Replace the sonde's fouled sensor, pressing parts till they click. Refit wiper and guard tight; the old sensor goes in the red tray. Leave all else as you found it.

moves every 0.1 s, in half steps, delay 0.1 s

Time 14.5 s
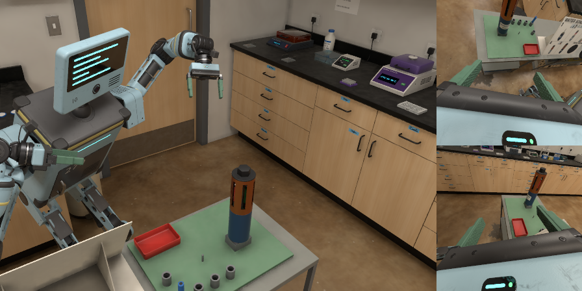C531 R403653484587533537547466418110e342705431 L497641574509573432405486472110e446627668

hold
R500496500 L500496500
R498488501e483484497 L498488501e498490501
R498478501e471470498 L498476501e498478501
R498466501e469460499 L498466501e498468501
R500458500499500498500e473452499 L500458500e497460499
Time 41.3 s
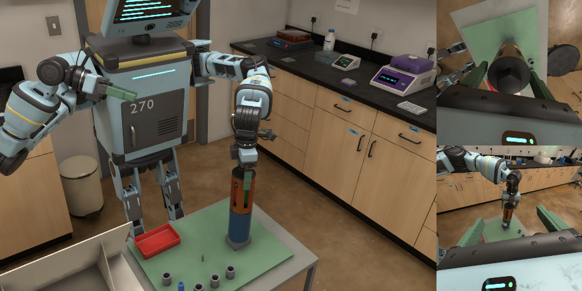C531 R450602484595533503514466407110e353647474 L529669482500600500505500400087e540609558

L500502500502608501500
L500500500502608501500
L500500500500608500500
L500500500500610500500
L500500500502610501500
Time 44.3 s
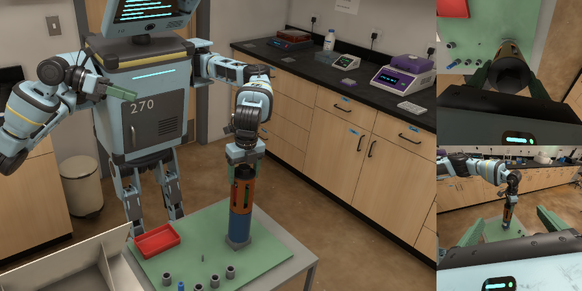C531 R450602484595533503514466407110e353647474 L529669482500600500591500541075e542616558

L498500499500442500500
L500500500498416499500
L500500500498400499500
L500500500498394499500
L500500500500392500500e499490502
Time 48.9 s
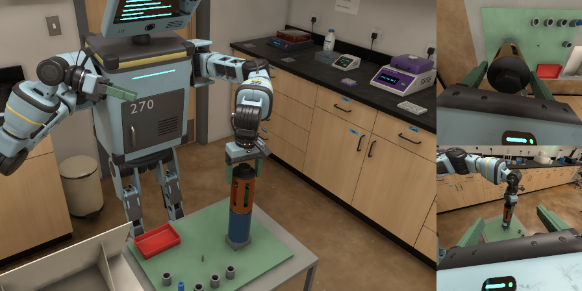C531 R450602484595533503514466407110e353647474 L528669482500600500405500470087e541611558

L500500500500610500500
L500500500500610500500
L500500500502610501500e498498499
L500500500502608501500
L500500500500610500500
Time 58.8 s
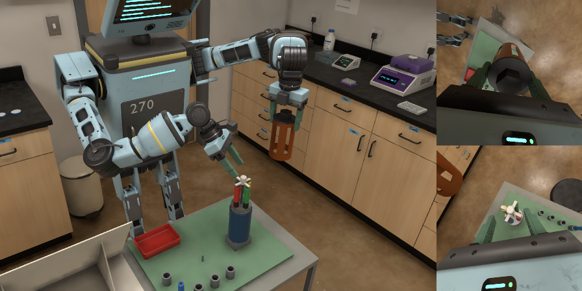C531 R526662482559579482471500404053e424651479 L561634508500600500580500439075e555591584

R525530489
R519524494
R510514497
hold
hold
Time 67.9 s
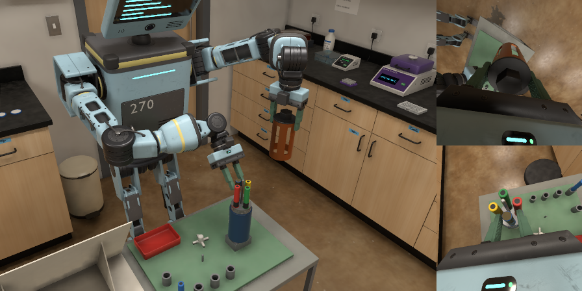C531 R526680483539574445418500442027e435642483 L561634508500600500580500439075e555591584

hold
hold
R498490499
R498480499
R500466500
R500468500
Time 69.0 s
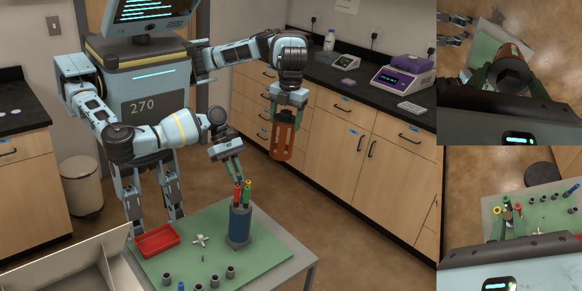C531 R526673484539574445418500442017e435639483 L561634508500600500580500439075e555591584

R473496535
R455500549501494508500
R444508554504488515500e486476485
R447516533504482522500e481468482
R456522510503476527500
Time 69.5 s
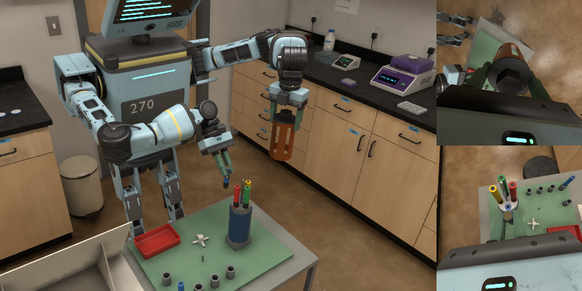C531 R516674494537577448422495438017e433638481 L561634508500600500580500439075e555591584

R461528499505474531500
R461528496506474529500
R461524496505474528500
R462524498503474530500
R462524498503474530500
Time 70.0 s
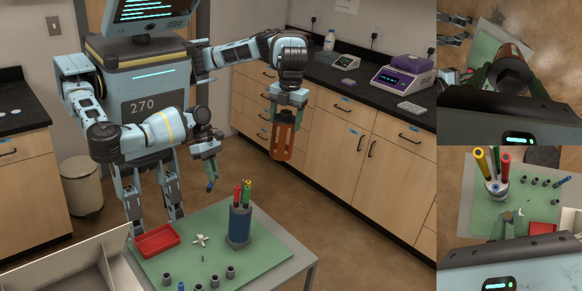C531 R505681494526587459442480421017e427635476 L561634508500600500580500439075e555591584

R461524496506476529500
R461524496506476529500
R461524496505474528500
R461524496503474530500
R459524495503474530500
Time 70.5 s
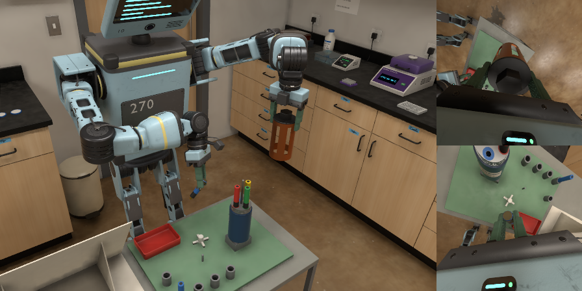C531 R495687493511594467469472409017e423634474 L561634508500600500580500439075e555591584

R460524494503474530500
R460526491505476528500
R461530489505476528500
R461534486506474529500
R462536485505474531500
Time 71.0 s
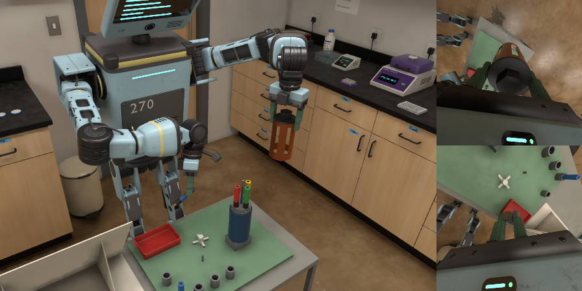C531 R484695491492596472500472404017e421635473 L561634508500600500580500439075e555591584

R461538482503476530500
R461540482503476527500
R461540482505474528500
R461538482505474528500
R462538480505474528500
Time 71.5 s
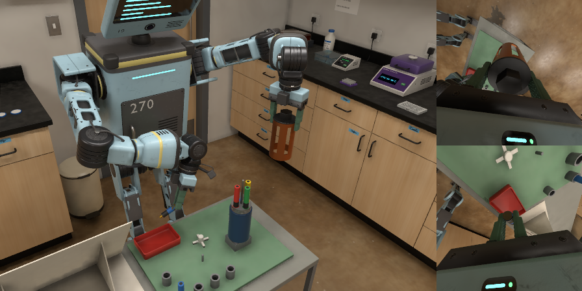C531 R474705486474592472529480406017e420637473 L561634508500600500580500439075e555591584

R461538479503474530500
R462538480503474530500
R464536482505476528500
R468534482504478525500
R475526487503482520500
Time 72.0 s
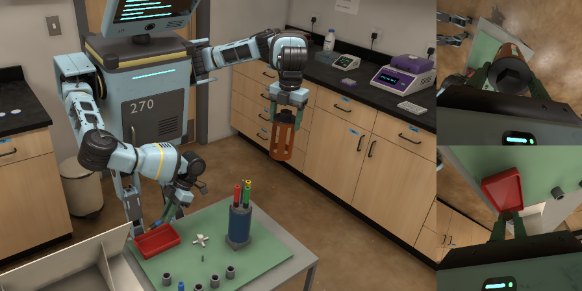C531 R464716481457584468553495415017e421641475 L561634508500600500580500439075e555591584

R483516490501488513500
hold
R498502499
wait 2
R499514502
R499530502
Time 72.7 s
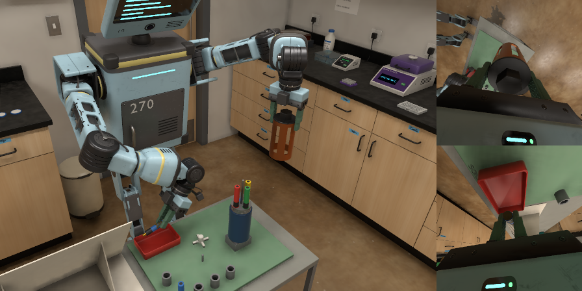C531 R461719479453581465559500420017e422643475 L561634508500600500580500439075e555591584

R500546500
R501550498
R500544500
R500534500
R500526503
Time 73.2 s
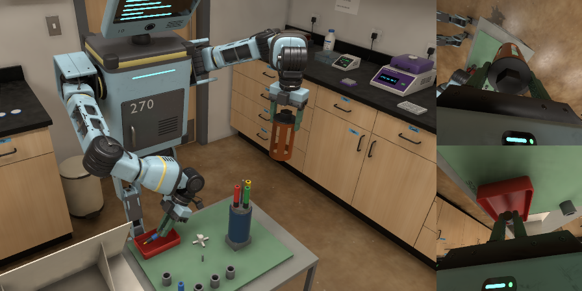C531 R461730479453581465559500419017e423649478 L561634508500600500580500439075e555591584

R500520503502500501515
R500512500502500501514
hold
hold
hold
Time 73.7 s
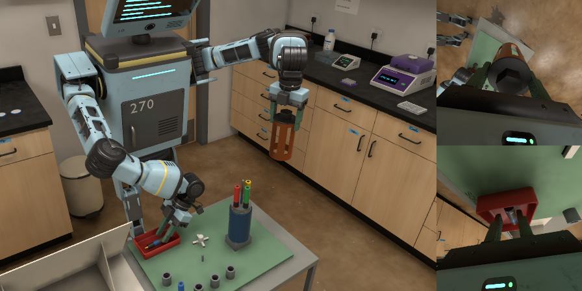C531 R461734479452581466559501419031e424651480 L561634508500600500580500439075e555591584

hold
hold
hold
hold
hold
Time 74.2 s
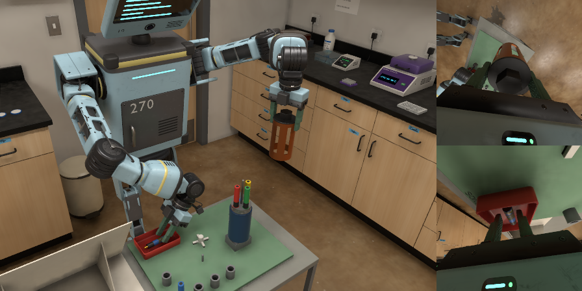C531 R461734479452581466559501419031e424651480 L561634508500600500580500439075e555591584

R506482505
R515460511498500499526
R522438514498502496500
R526430511497506493500
R522444496494516488500
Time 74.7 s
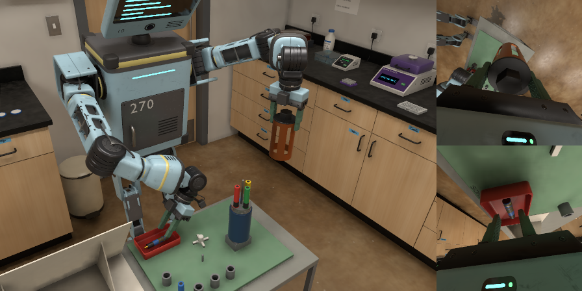C531 R464726481453581465559499419044e425647479 L561634508500600500580500439075e555591584

R516466484490524483500
R510482475488528479500
R510488475489528477500
R509490474489528477500
R509490474488528479500
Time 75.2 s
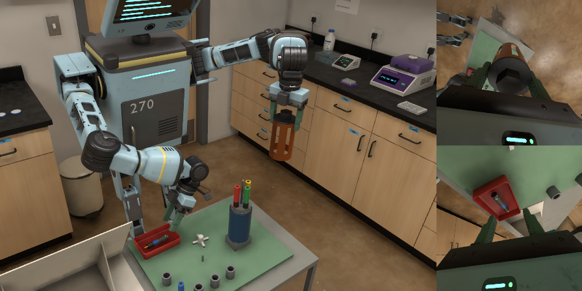C531 R468717477460585467540484410057e422642476 L561634508500600500580500439075e555591584

R508490471488528479500
R510490473488528476500
R509488474488528476500
R509488474488528479500
R510488473488528479500
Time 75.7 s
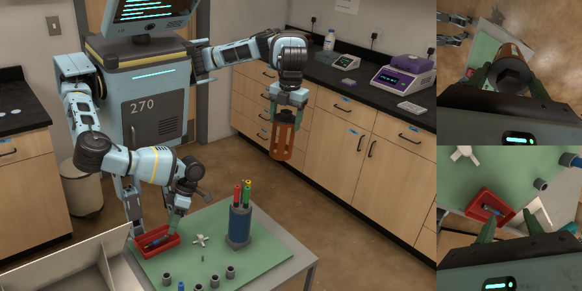C531 R471714470470589466510468406057e417641473 L561634508500600500580500439075e555591584

R510488473488528476500
R509488474489528477500
R508488471488528479500
R510488473486528478500
R510490473488528476500
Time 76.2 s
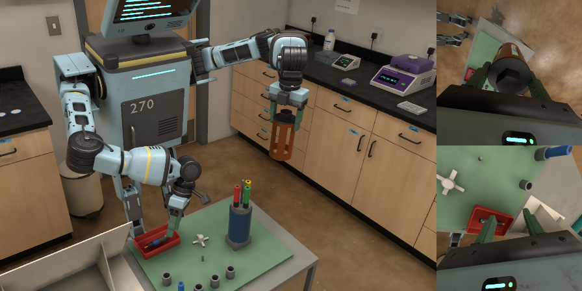C531 R473711463479591463478459411057e413641471 L561634508500600500580500439075e555591584

R510490473489528477500
R508492471488528479500
R508494471488528479500
R509498470489528477500
R511500468488528476500
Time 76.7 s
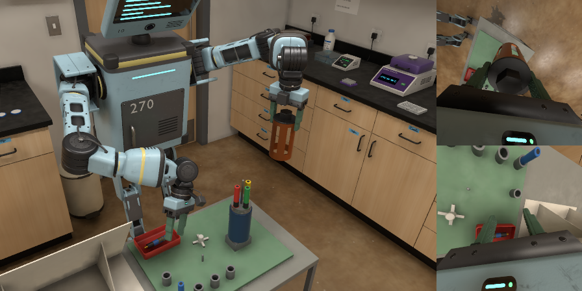C531 R475708455487590458448457426057e409641470 L561634508500600500580500439075e555591584

R511502468486528478500
R511504468488528479500
R512506469489526477500
R512506469488526476500
R510504465486528478500
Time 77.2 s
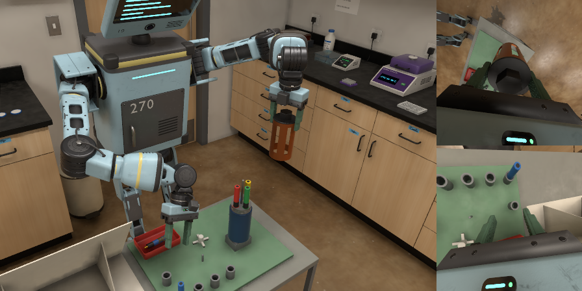C531 R478709446493587451423464448057e408644470 L561634508500600500580500439075e555591584

R511504468488528479500
R511506468488528479500
R511506468488528476500
R509504467488528476500
R509504467488528479500
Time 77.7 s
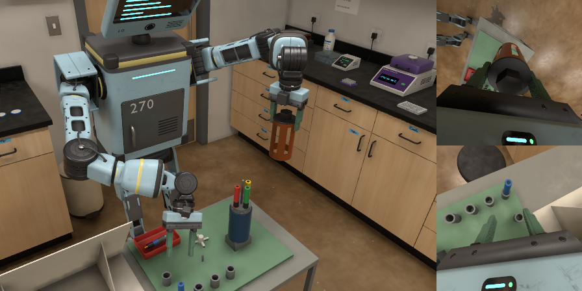C531 R481710437496581442406477474057e409648472 L561634508500600500580500439075e555591584

R511504468488528479500
R509504470488526479500
R505506472490524480500
R505504479492518484500
R505502486493512490500
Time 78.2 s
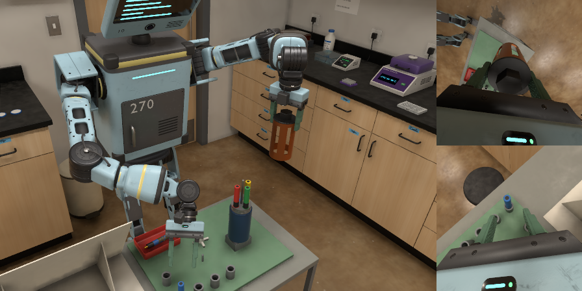C531 R483712429496576435400495500057e412651474 L561634508500600500580500439075e555591584

R503500492496506495500
hold
hold
hold
R498512486500500500475
R497526470
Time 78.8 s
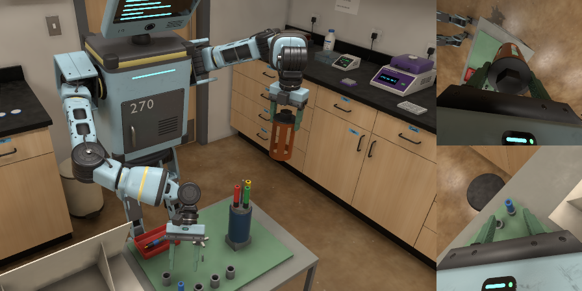C531 R484712427496574433400500506057e413652475 L561634508500600500580500439075e555591584

R495534462
R497532463
R498528469
R498522479
R500512490
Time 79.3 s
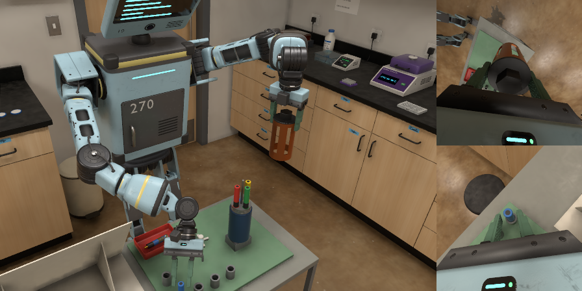C531 R483719418496574433400500506032e416655477 L561634508500600500580500439075e555591584

hold
hold
R498500499500500500475
hold
hold
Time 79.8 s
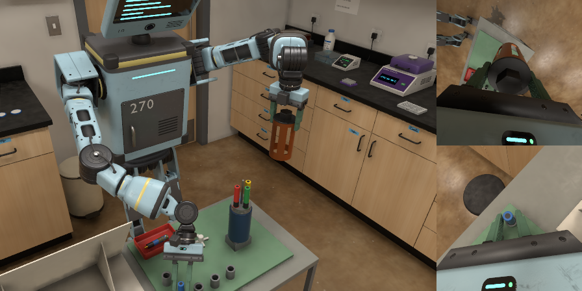C531 R483721416496574433400500506019e417656478 L561634508500600500580500439075e555591584

hold
R499498502
R500486500
R500470500
R500454500
R500446500
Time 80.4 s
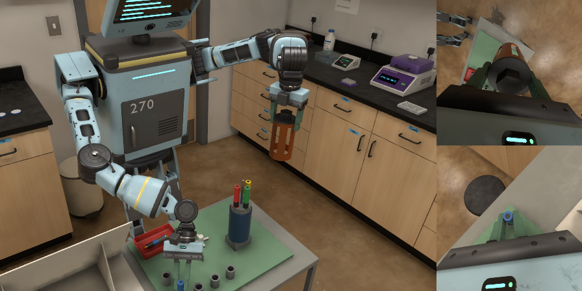C531 R483718416496574433400500506017e416654477 L561634508500600500580500439075e555591584

R500452500
R500468500
R500484500
hold
hold
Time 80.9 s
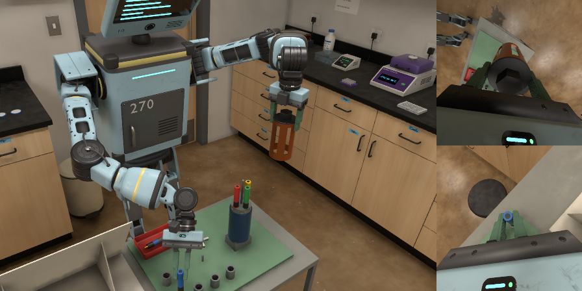C531 R483708417496574433400500506017e413650474 L561634508500600500580500439075e555591584

R504490518500496500500e495490494
R508480540500492500500e485486489
R512468565500488500500e479486488
R515460585500482500500e479486488
R517454596500480500500
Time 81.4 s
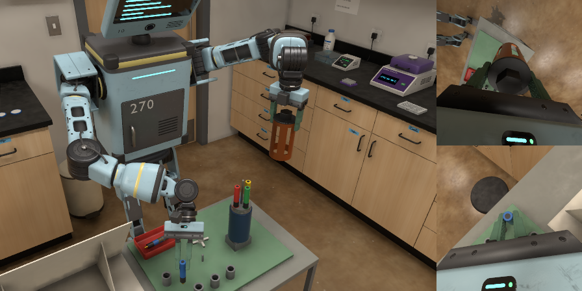C531 R485704425500574433400500500017e411647472 L561634508500600500580500439075e555591584

R519450600500480500500
R519452600500480500500
R521452601500478500500
R520452603500478500500
R521450601500480500500
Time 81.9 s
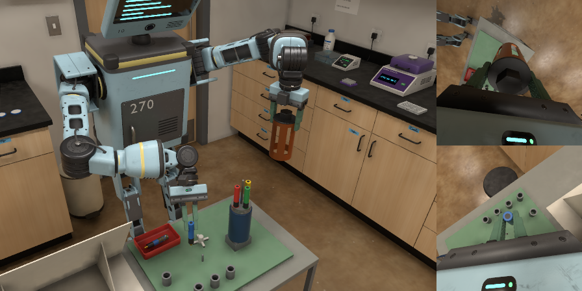C531 R490692451513574434402500481017e409644470 L561634508500600500580500439075e555591584

R525452602502480501500e536464504
R531454601502478501500e547450507
R549456592500476500500e556460515
R570462577500474500500e563476526
R590470557500474500500
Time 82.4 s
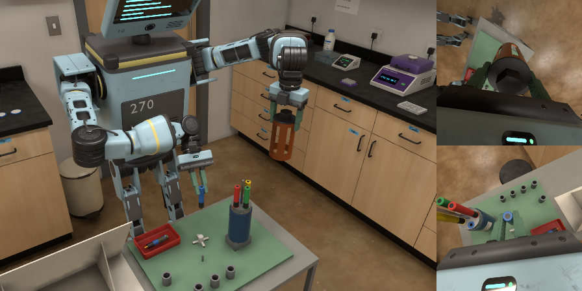C531 R498680478526574437408500461017e419635472 L561634508500600500580500439075e555591584

R600476540500476500500
R591486521500480500500
R575490505501484498500
R553496489
R534500477501496498500
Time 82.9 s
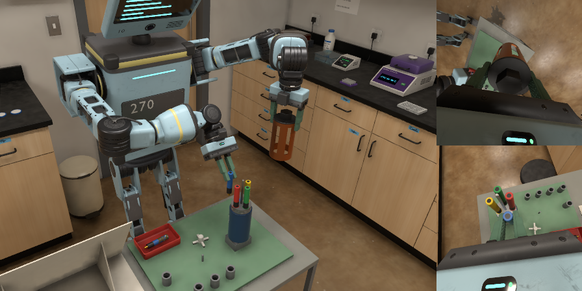C531 R521674487537574444417499444017e434632481 L561634508500600500580500439075e555591584

R516502482
hold
hold
hold
R500510500
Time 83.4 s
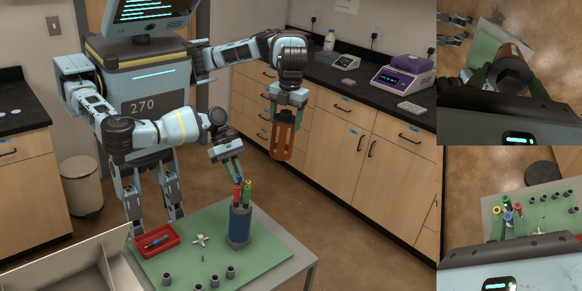C531 R526674484539574445418500443017e435632482 L561634508500600500580500439075e555591584

R503520500
R503524500
R502520501
R499520502
R499516502
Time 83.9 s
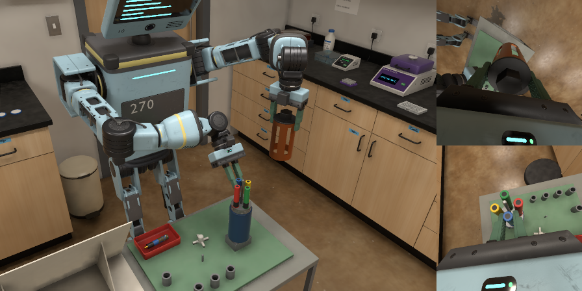C531 R526679483539574445418500443017e436634482 L561634508500600500580500439075e555591584

R497512500
R500512500
hold
hold
R500504500
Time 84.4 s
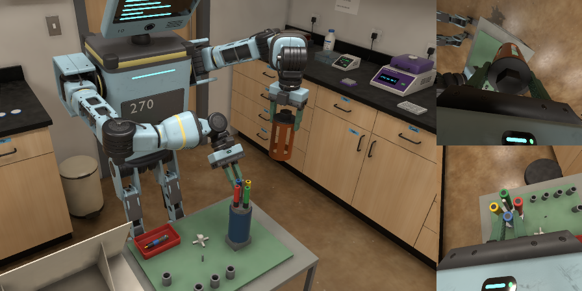C531 R526680484539574445418500443017e436635482 L561634508500600500580500439075e555591584

R500500500
R500498500
hold
hold
hold
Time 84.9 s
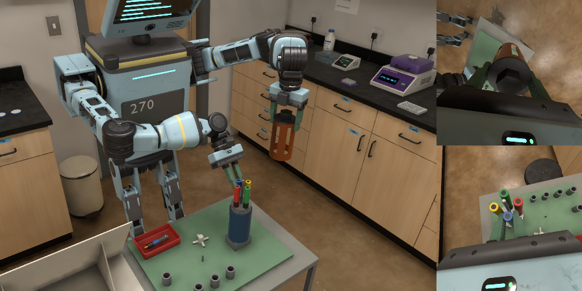C531 R526680483539574445418501443017e436635482 L561634508500600500580500439075e555591584

R500500500499500502515
R500502500
hold
hold
hold
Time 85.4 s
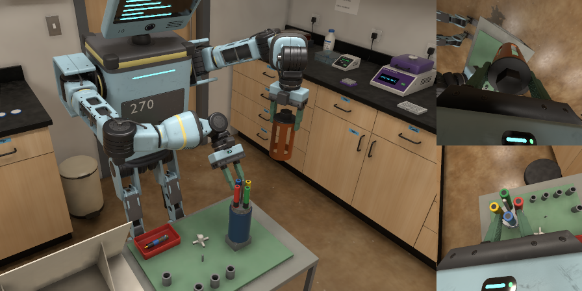C531 R526680483538574445418500443032e436635483 L561634508500600500580500439075e555591584

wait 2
R491484513
R478470524500498500538
R456468530500492500500
R435480532502486501500e455486467
R414502527503480502500e431494455
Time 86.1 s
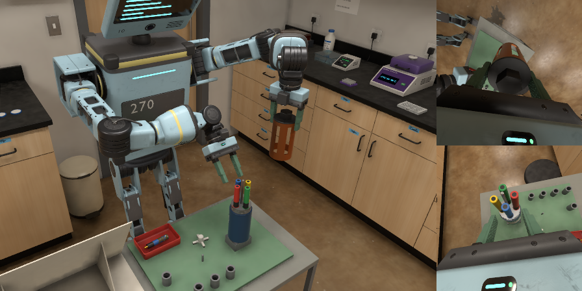C531 R520675489541574446420500439060e433633480 L561634508500600500580500439075e555591584

R404528517503474502500
R408556508504470505500
R425576498504472505500
R448594487502476504500
R467604481502480501500e439544493
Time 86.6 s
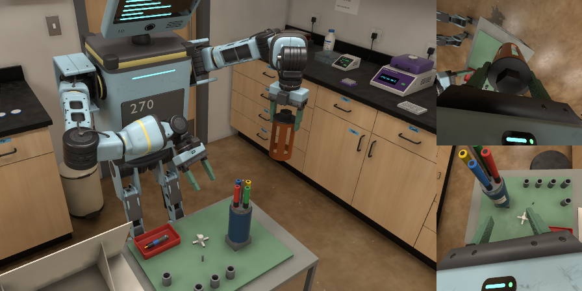C531 R498687491550576459437499422070e412637470 L561634508500600500580500439075e555591584

R475608477502482501500e450542498
R478606476502484501500e457540501
R478606476503486502500
R481594479502486501500
R484570484502488501500
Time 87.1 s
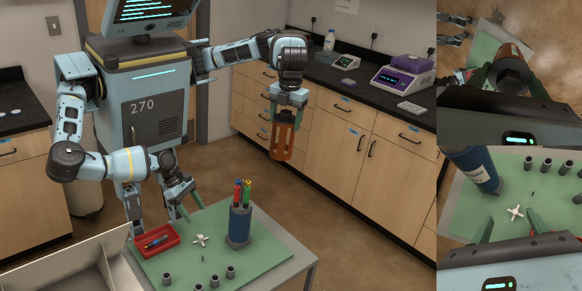C531 R492715485554578468449500414070e398648469 L561634508500600500580500439075e555591584

R490548490502492501500
R496522495
R497508498
hold
hold
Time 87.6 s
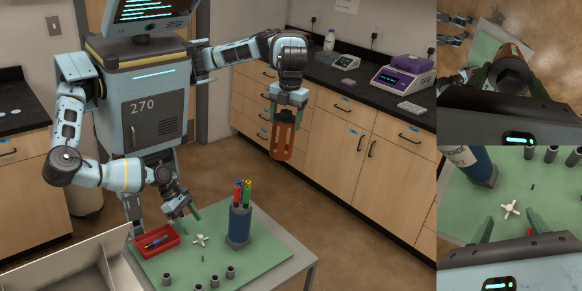C531 R490724483555578471454500411070e395653470 L561634508500600500580500439075e555591584

R512514494500500500468e515502503
R523530489e524510508
R529538487500502500500e528518513
R528540485e527520514
R524532488e523516512
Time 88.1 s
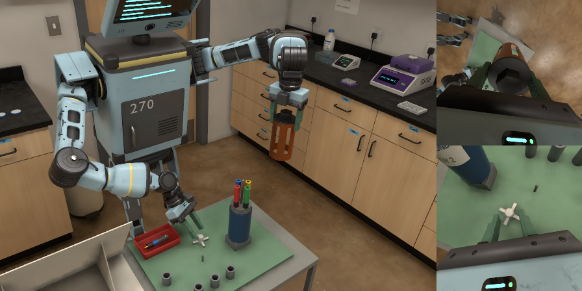C531 R494730480555578471453500412038e399655472 L561634508500600500580500439075e555591584

R516524492
R508512496
hold
hold
R499500502500500500470
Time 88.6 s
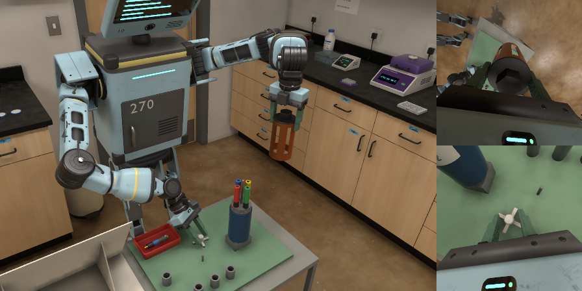C531 R497734479555578471453500412038e402658474 L561634508500600500580500439075e555591584

hold
R500500500
hold
R500498500
R500484500
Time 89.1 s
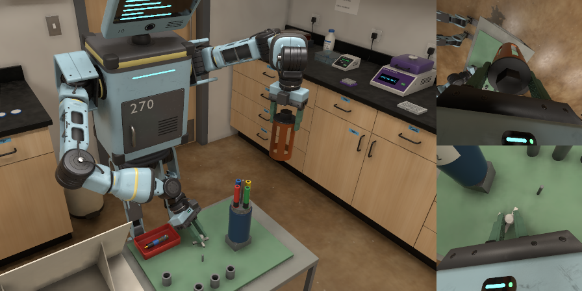C531 R497734479555578471453500412019e402658474 L561634508500600500580500439075e555591584

R500470500
R501464498
R500470500
R500482500
hold
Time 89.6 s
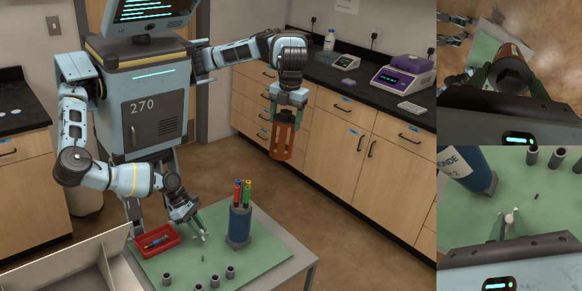C531 R497727479555578471453500412019e401654472 L561634508500600500580500439075e555591584

hold
hold
R502480501500498500500
R506456502500496500500e504468488
R510428500500496500500e504448484
R514408501500494500500e503438482
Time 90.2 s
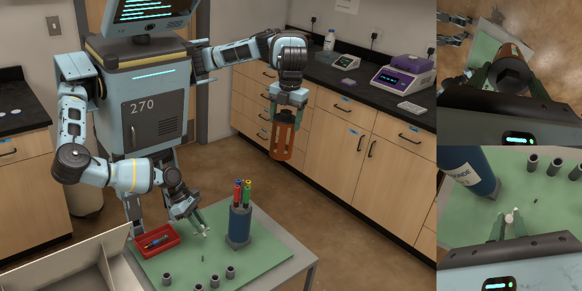C531 R498721479556578472455500411019e401651471 L561634508500600500580500439075e555591584

R516396502500492500500e502432484
R516394502499492502500e503430485
R516392502499492502500e504430488
R516390502502492501500e501430491
R516388502502492501500e501432496
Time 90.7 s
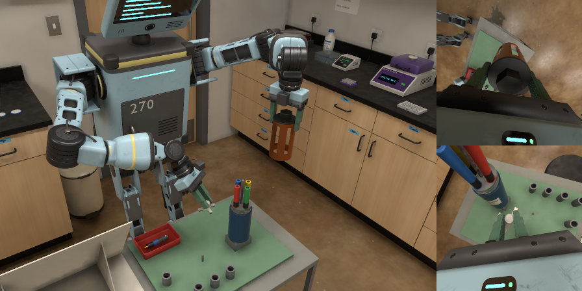C531 R502693480557578475461500408019e402633467 L561634508500600500580500439075e555591584

R519390501500492500500e503432500
R526396504500492500500e512438504
R538402505500492500500e524444508
R560432506500492500500
R577462509500492500500
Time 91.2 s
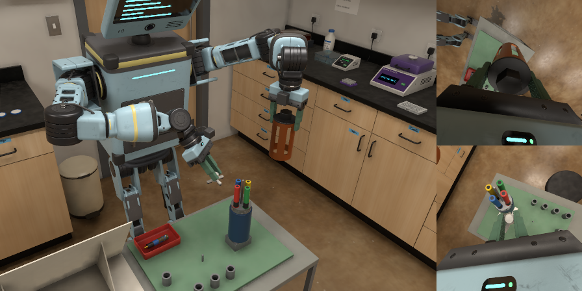C531 R510665481559578480468500405019e405616467 L561634508500600500580500439075e555591584

R571488507500494500500
R548498505
R523502502
hold
hold
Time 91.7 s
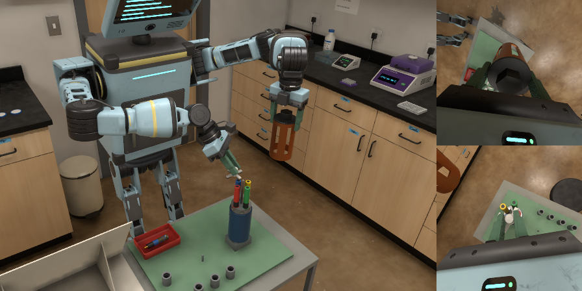C531 R524662482559578482471500404019e417615471 L561634508500600500580500439075e555591584

hold
R516506494
R531508491
R534510490
R527508493
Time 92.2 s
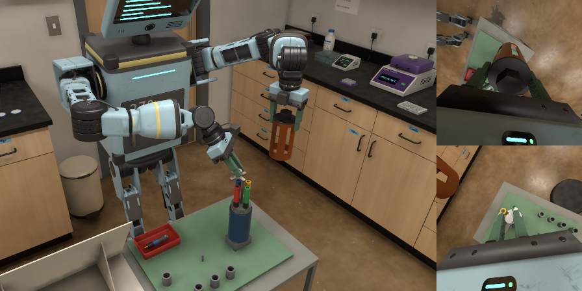C531 R528663481559578482471500404019e420616472 L561634508500600500580500439075e555591584

R515512496
R506516499
R498520499
R497520500
R499520502
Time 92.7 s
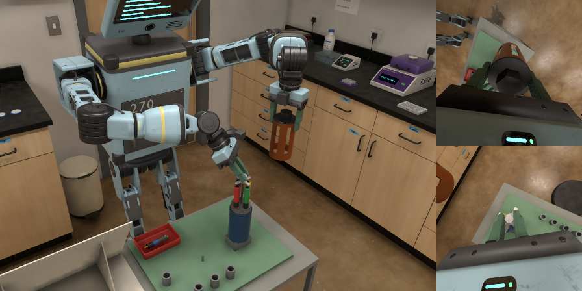C531 R530667480560578482471500404019e423618474 L561634508500600500580500439075e555591584

R500518500
hold
hold
hold
hold
